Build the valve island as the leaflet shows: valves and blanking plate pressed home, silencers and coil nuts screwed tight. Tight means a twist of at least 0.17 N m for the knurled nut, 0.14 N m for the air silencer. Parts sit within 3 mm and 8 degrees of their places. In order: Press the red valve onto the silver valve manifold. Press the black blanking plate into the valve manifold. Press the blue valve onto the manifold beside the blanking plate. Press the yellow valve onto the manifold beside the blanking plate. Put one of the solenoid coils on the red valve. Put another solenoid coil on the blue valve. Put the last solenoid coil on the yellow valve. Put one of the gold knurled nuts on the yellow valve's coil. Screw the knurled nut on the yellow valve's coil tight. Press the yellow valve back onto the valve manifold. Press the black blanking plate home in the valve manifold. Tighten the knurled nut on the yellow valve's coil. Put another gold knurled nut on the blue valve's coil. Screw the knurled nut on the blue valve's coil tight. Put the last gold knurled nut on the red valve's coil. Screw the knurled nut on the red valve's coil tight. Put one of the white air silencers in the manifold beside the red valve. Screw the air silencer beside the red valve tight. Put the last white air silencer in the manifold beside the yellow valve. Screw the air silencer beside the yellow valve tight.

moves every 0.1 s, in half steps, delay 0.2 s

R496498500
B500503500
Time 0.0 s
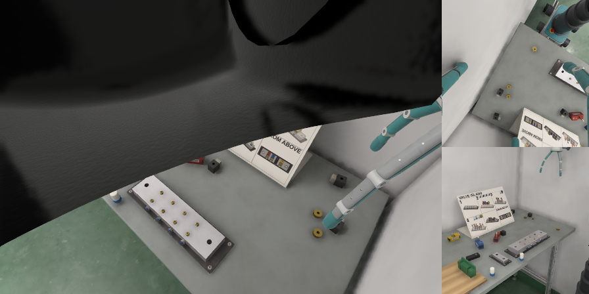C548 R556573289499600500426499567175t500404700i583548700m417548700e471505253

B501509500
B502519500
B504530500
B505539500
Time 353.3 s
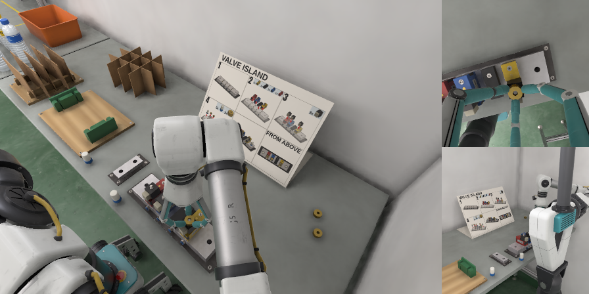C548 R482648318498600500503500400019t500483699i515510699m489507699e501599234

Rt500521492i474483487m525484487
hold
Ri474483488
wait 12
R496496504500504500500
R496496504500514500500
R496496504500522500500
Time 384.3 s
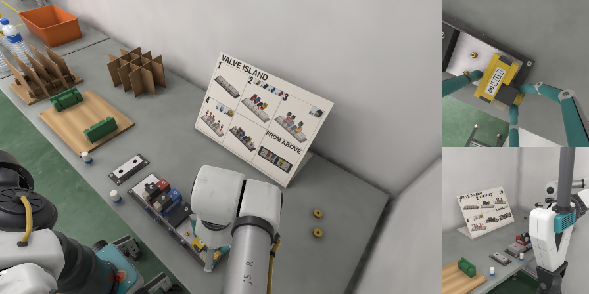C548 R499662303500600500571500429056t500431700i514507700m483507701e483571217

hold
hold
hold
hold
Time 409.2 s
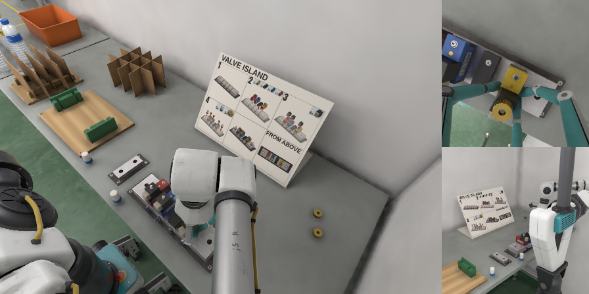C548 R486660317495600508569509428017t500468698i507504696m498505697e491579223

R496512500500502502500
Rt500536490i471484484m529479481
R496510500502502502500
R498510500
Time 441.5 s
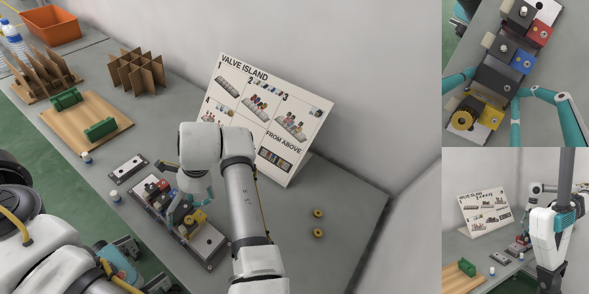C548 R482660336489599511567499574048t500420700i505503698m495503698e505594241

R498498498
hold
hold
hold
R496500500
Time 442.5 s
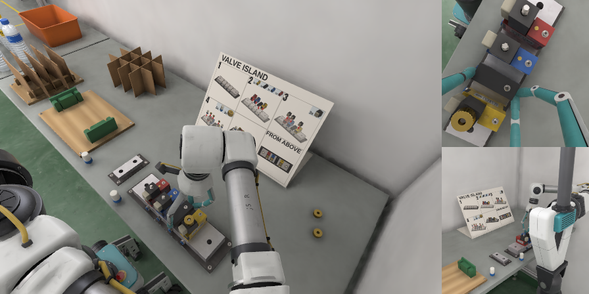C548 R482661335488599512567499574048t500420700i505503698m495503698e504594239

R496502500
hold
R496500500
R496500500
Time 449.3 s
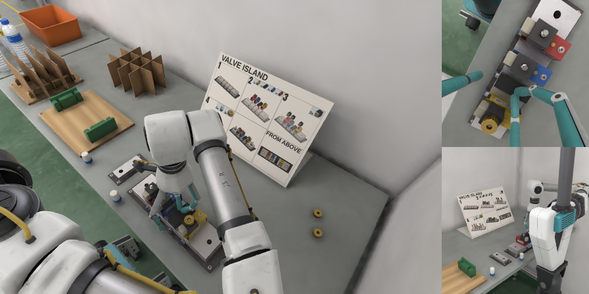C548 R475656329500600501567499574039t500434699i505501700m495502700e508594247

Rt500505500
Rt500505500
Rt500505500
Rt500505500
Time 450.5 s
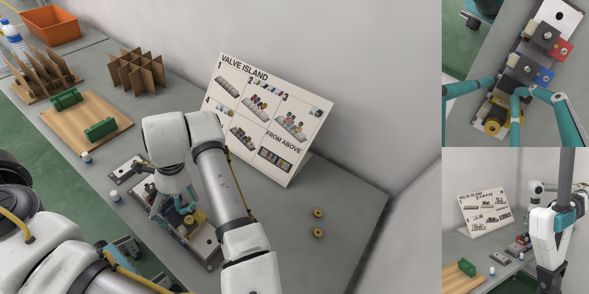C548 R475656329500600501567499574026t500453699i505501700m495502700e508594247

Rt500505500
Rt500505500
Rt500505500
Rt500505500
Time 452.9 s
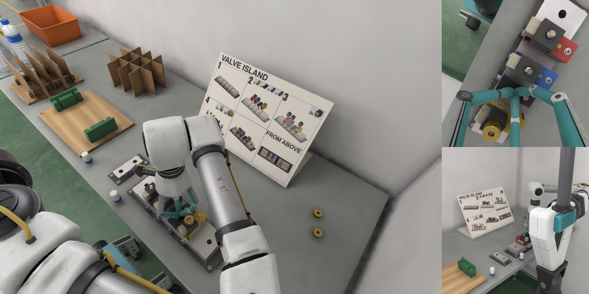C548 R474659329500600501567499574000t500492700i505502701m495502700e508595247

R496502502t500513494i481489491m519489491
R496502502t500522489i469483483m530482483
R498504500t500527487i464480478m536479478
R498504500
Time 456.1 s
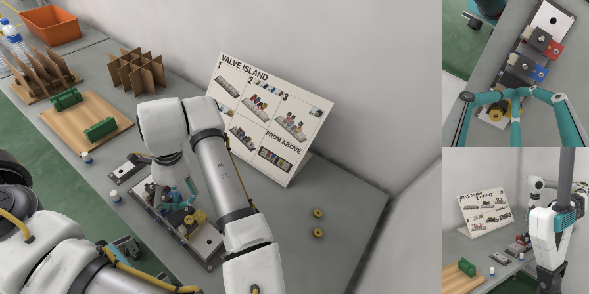C548 R474647329501600501567499574000t500495699i505502700m496503700e510592251

hold
hold
hold
R500496496500502500500i487493494
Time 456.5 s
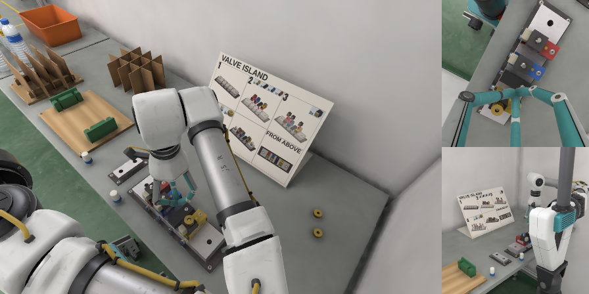C548 R474644329501600501567499574000t500495699i505502701m496503700e510592251

R501494492500504500500t500501498i494497496m505497496
R507490487500508500500t500489500i507505498m492504499
R509490485500512500500t500482501i516510500m483510500
R511490483500514500500t500483502i516510501m483510501
R512494481500514500500t500491500
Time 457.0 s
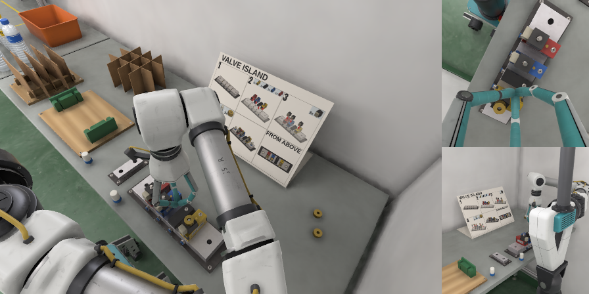C548 R475644327501600500569499572007t500488699i508504698m492504699e509591248

R512496481500514500500
R512498481500514500500
R510498481500514500500
R510500481500514500500
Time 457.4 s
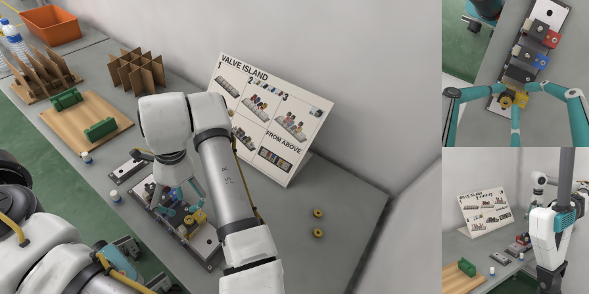C548 R478643324501600501575499566038t500475699i522512700m478513700e506590242

R510502481500514500500
R511504483500514498500
R509504485500512498500
R505504489500510500500
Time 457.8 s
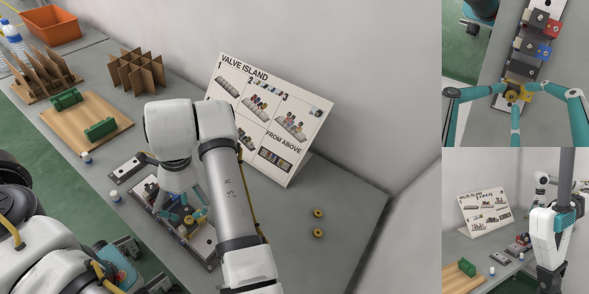C548 R481643321500600501581499559038t500475699i522512700m478513700e503590237

hold
hold
hold
hold
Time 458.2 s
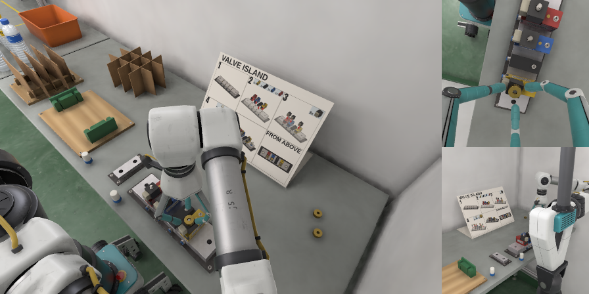C548 R482644319500600501584499555038t500475699i522512700m478513700e501589234

R498502500
R498508498
R498510498
R496510498
R496510500
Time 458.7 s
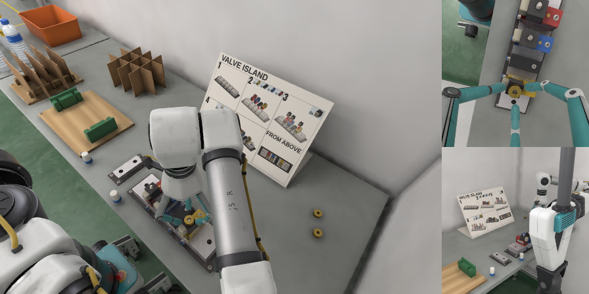C548 R482645319500600500584499555038t500475699i522512700m478513700e501589234

R496512500
R496510500
hold
hold
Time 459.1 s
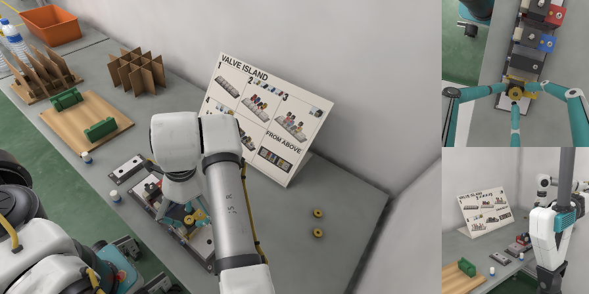C548 R482648319500600500584499555038t500475699i522512700m478513700e501590233

hold
Rt500501501i497498500m503499500
Rt500504501i495497500m505497500
Rt500505500i495497500
Rt500506500i495497500m505497500
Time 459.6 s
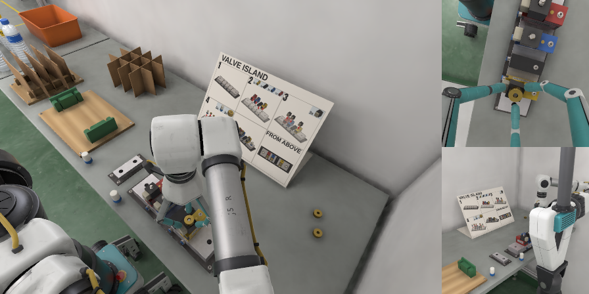C548 R482648319500600501584499555033t500476700i519511700m480512700e501590233

Rt500506500i495497500m505497500
Rt500506500i495497500m505497500
Rt500506499i499500499m501500499
Rt500504499i494497498m505497498
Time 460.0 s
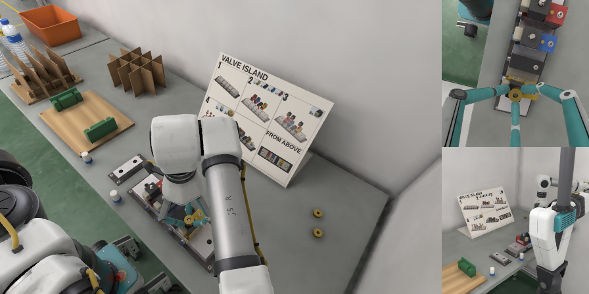C548 R482648319500600501584499555022t500484700i515509700m484509700e501590233

Rt500507497i489494496m511494496
R498498500t500510496i485491494m515491495
Rm514492495
Ri486492495
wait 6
Rt500513496i482490493m517490493
Ri481490493m518490493
R498498500500502498500t500514495i481490492
R496498500500506498500m518490493
R496498500500510500500
R498498500500514500500
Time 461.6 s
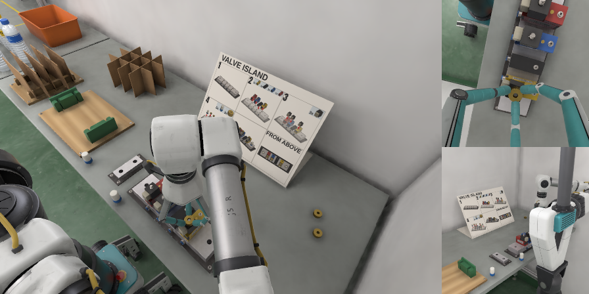C548 R482648319501600501584499554019t500485699i514508700m486508699e501590233

R498498500500514500500
R498498500500514500500
R498498500500514500500
R498498500500514500500t500513496i480492493m517488493
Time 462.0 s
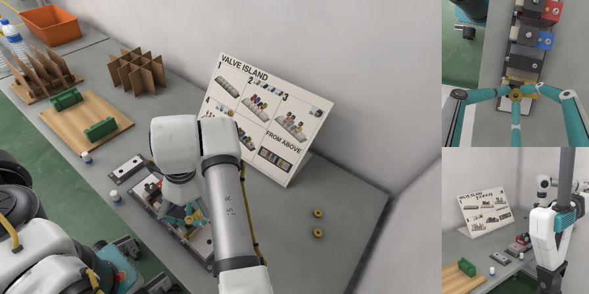C548 R482649318501600500588499547019t500485699i514507700m487509699e500590233

R498498500500514500500
R496498500500514500500
R496498500500516500500i478493492m515486493
R498498500500516500500
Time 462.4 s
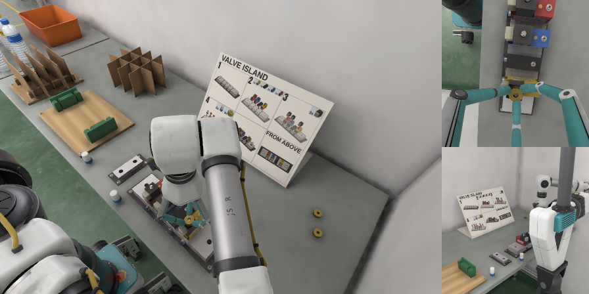C548 R482649318501600500592499540019t500485699i515506700m487510699e500590233

R498498502498514500500
R498498502498510500500i477495492m514485493
R496498502500506500500
R496498500500506498500i476497492m513484493
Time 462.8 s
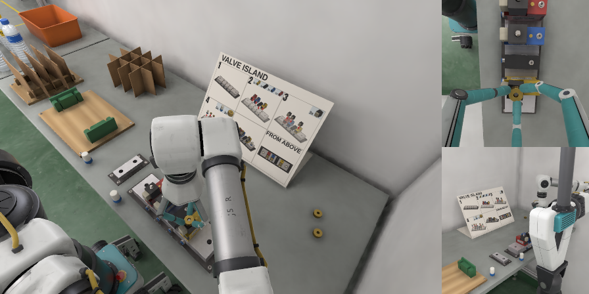C548 R482649318500600500595500532019t500485699i516506700m488510699e501590234

R498498500500506498500
R498498500500506500500m514482493
R498498500500506500500
hold
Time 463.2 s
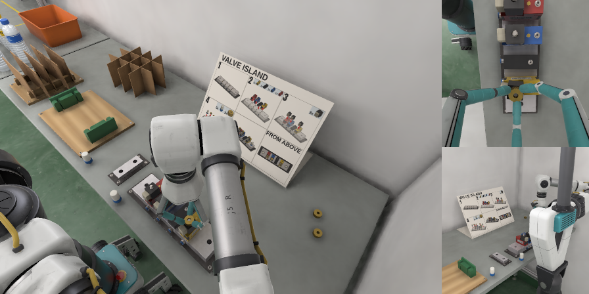C548 R482649319501600500596499529019t500485699i514506699m487511699e501590234

R498498498500504500500i477499493m514481493
R498498498500506500500
hold
R498498498500506500500i477500492m513480492
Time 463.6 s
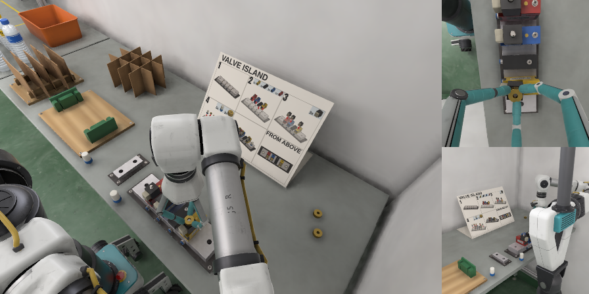C548 R482649319501600500596499526019t500485699i514506699m487511700e501590233

hold
R496498498500504500500
Ri477501493m513478492
hold
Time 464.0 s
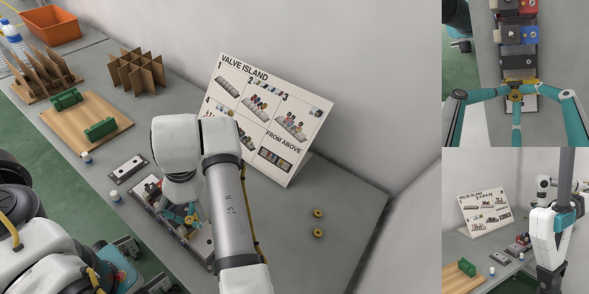C548 R482649319501600500597499524019t500485699i513505699m486511700e501590233

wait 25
Rt500509497i486498496m511488495
Rt500503499i496500499m503495499
Rt500499500i500501500m499500500
Rt500498500i500501500m498500500
Rt500498500i500502500m498500500
R498498500t500498500i501502500m498500500
Rt500494500i505504500m495502500
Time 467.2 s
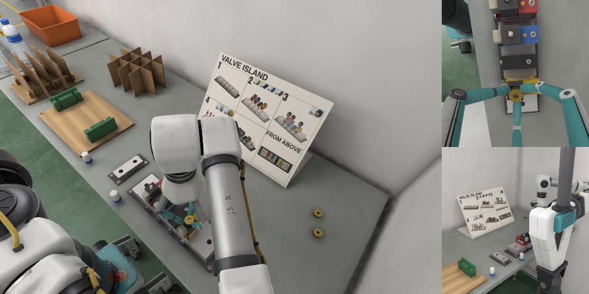C548 R482649319501600500597500523024t500483699i516507700m484512700e501590233

Rt500491500i509507499m493503499
Ri507505499m494502499
Ri503503500m497500500
hold
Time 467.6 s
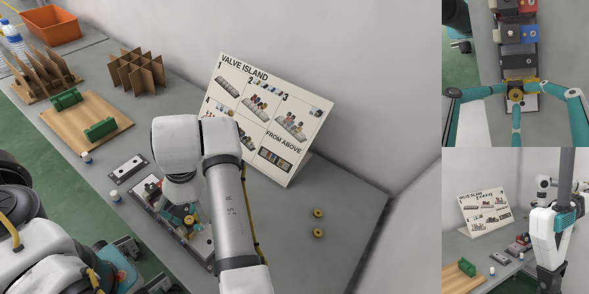C548 R482649319500600500597500523041t500474699i524513699m478515699e501590233

hold
R496496500
R496494500
R496492500
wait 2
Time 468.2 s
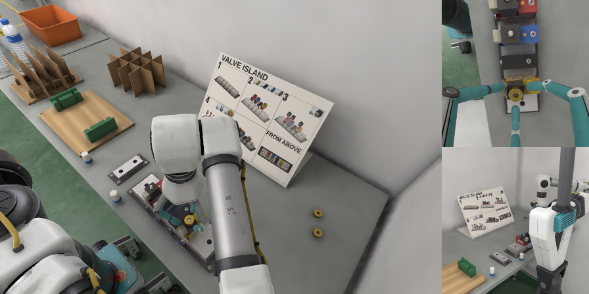C548 R482648318500600500597500523042t500473699i524514699m477514700e501590233

hold
R498478502500506500500
R502462504500512500500
R515458509500524500500
R529470509500534500500
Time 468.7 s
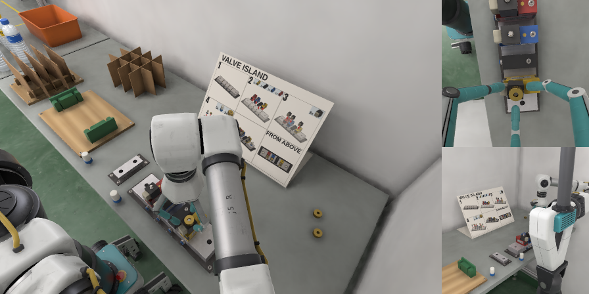C548 R482646319500600500598500521042t500473699i524514699m477514700e501589234

R553484511500542500500
R571492510500544500500
R587496510500542498500
R595498511500540498500
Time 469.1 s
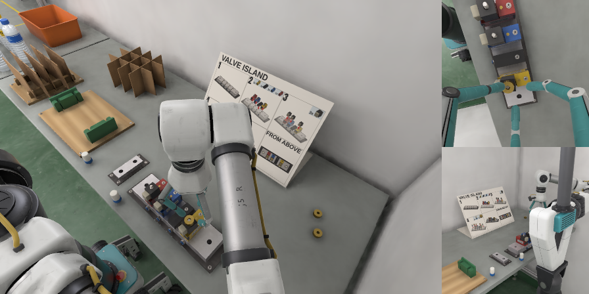C548 R489641320500600500600500500042t500473699i524514699m477514700e502589235

R602502513500538498500
R606504515500538498500
R606504515500538498500
R604502517500538498500e514500523
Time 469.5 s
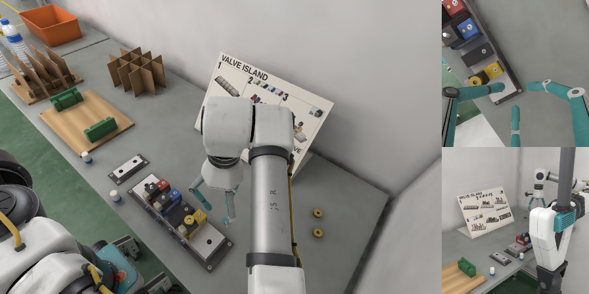C548 R507642322500600500597500476042t500473699i524514699m477514700e503590237

R602502517500540498500
R602502519500542498500
R602508519500542498500
R600510519500540498500
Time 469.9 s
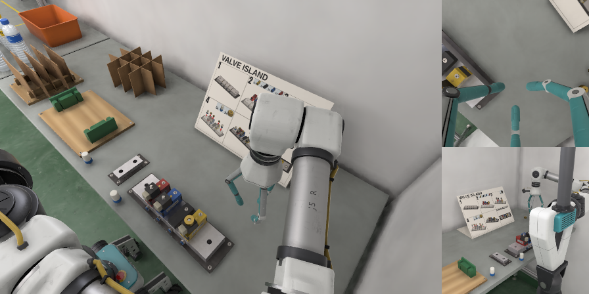C548 R526643325499600499588500453042t500473699i524514699m477514700e506591242

R600516519500538496500
R598518521500540496500
R597524523500540496500
R597528523500540498500
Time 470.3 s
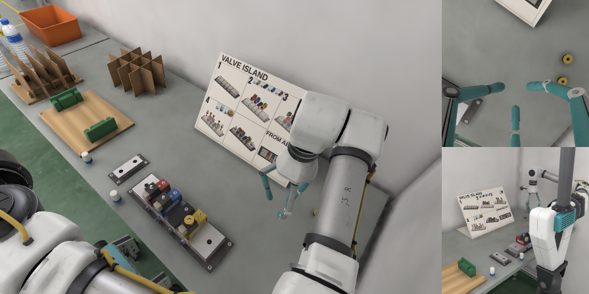C548 R545645328499600499574500432042t500473699i524514699m477514700e510593251

R594534522500540498500
R588538520502542498500
R580546519500542496500
R568554516500540496500
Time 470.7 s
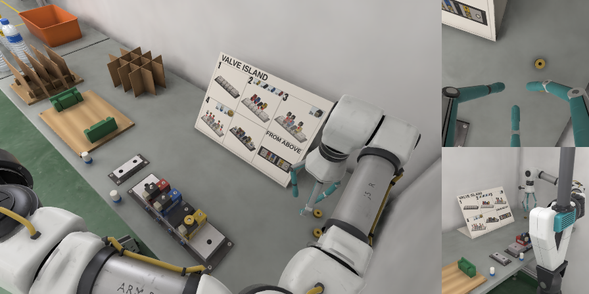C548 R563651332499600499554500416042t500473699i524514699m477514700e514595261

R549556514500532496500
R531548507500522498500
R514528503
R504510500502504498500
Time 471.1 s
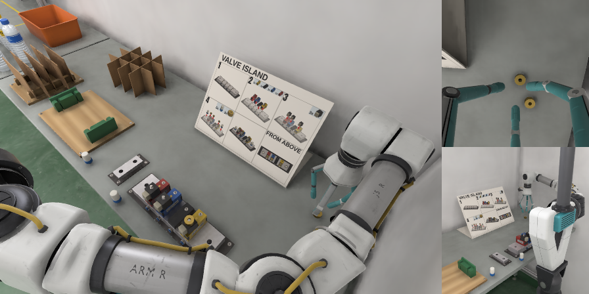C548 R575661335499600499534499406042t500473699i524514699m477514700e515598269

R498500500
hold
hold
R496502500
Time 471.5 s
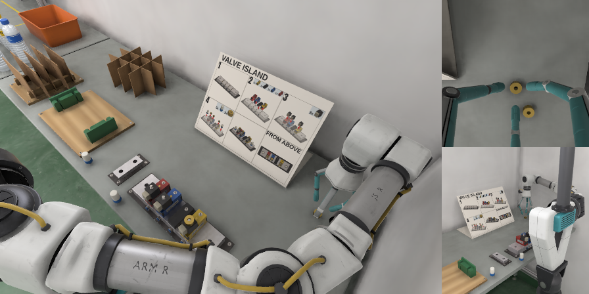C548 R576664335499600499531500405042t500473699i524514699m477514700e515598269

R496508498
R496514498
R496520498
R496522498
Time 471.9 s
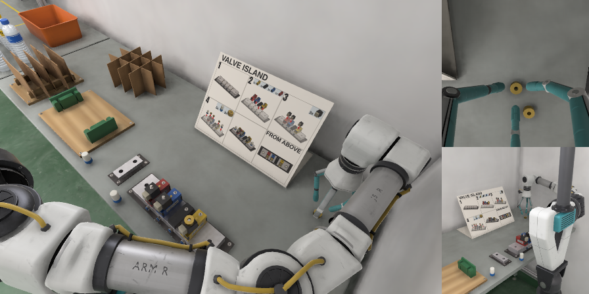C548 R576665335500600499531500405042t500473699i524514699m477514700e515599269

R496522498
R496518498
R496512498
hold
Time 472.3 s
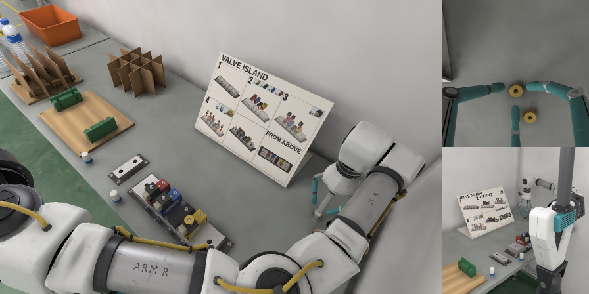C548 R576669335500600499531500405042t500473699i524514699m477514700e515600269

hold
R498498500
hold
hold
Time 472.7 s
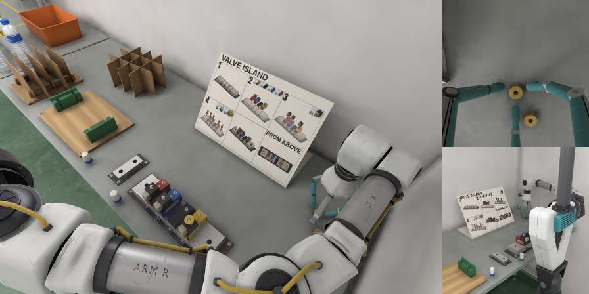C548 R576671334500600500531500405042t500473699i524514699m477514700e515601268

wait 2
R496498500
R496500500
R496502500
hold
R496500500
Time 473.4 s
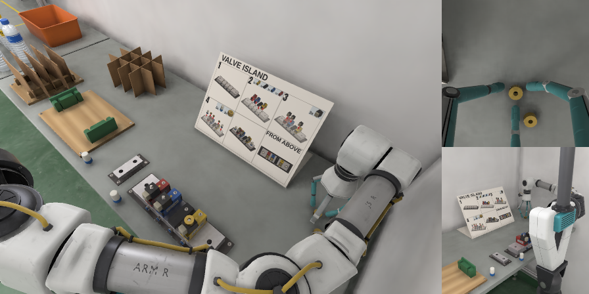C548 R576671335500600500531500405042t500473699i524514699m477514700e515601269

R496500498
R496502498
hold
R496500500
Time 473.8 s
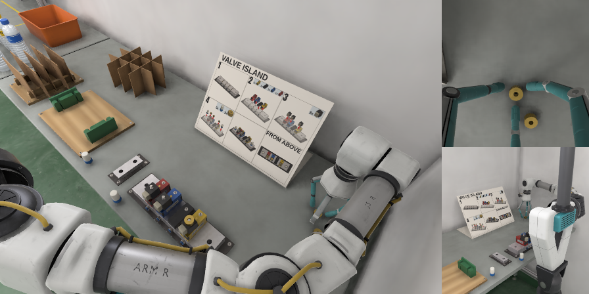C548 R576672335500600500531500405042t500473699i524514699m477514700e515601269

R496500500
R496500500
R496502500
hold
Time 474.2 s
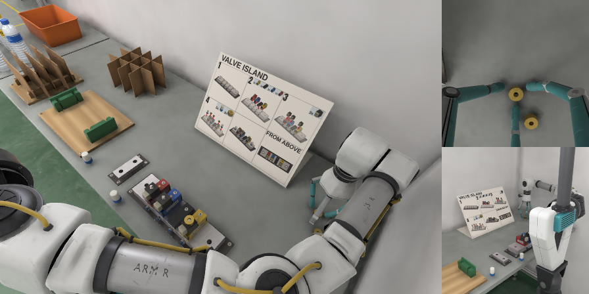C548 R576673335500600500531500405042t500473699i524514699m477514700e515601268

R496496500
hold
hold
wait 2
R498498498
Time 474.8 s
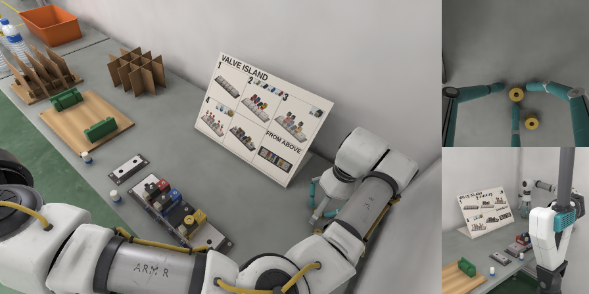C548 R576673334500600500531500405042t500473699i524514699m477513700e515601268

Rm501499500
Rt500504500i496498500m504497500
Rm505497500
Rt500504500i496498500m505497500
Rt500504500i496498500m505498500
Rt500504500i496498500m504498500
Rt500504500i496498500m504498500
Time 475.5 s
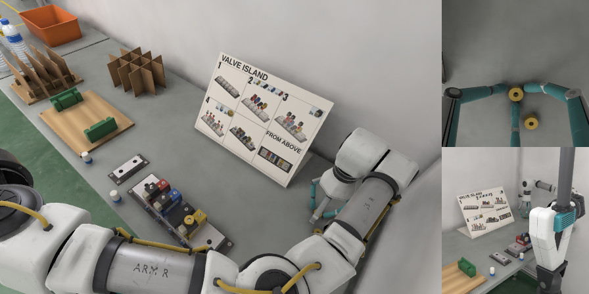C548 R576673334500600499531500405030t500478699i519511699m482510699e515601268

Rt500504500i496498500m504497500
Rt500504500i496497500m504497500
Rt500499500i501500500m504497500
Rt500503499i496497498m505497498
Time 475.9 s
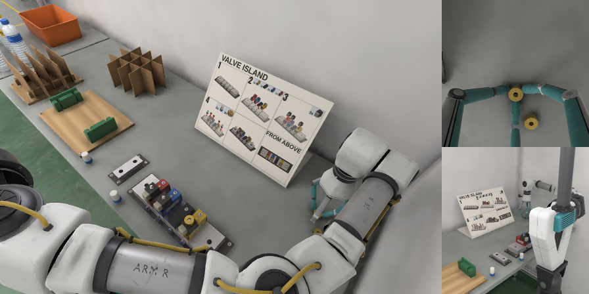C548 R576673334500600500531500405022t500483700i516510700m486508700e515601268

Rt500508497i490494496m509495496
Rt500512496i485492495m513493495
hold
hold
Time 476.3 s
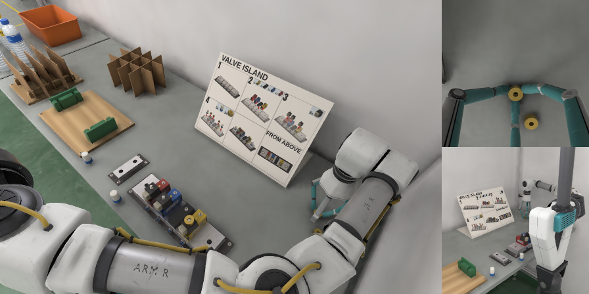C548 R576673334500600499531500405020t500483699i515509699m488507699e515601268

Rm512492495
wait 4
R494476501
R490456499500500498500
R476430500
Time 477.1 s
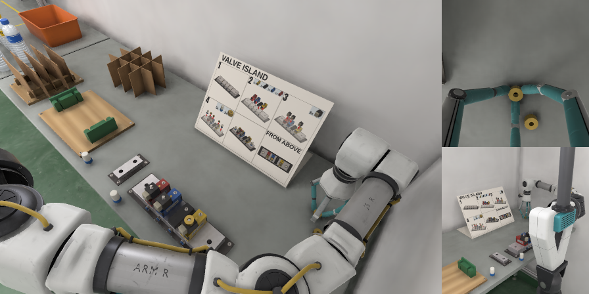C548 R576673334500600500531500405019t500484699i515509699m488507699e515601268

R458416498
R436416502
R420426505
R408438508
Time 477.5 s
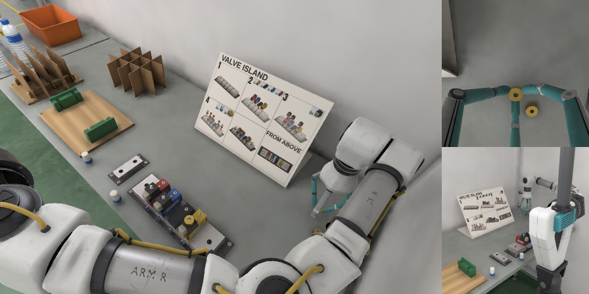C548 R572661334501600500531499405019t500484699i515509699m487507699e514597264

R402446509
R398452509
R398460507
R396466507
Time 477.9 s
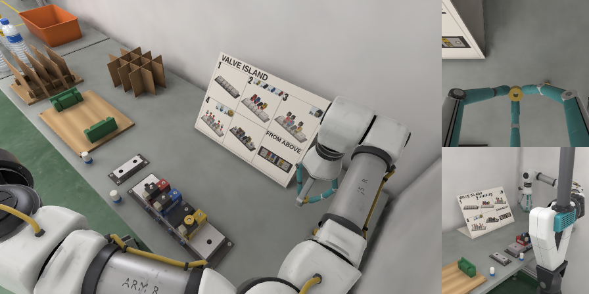C548 R556651336501600500531499405019t500484699i515509699m487507699e512595258

R394474508
R392478506
R390480506
R388482504
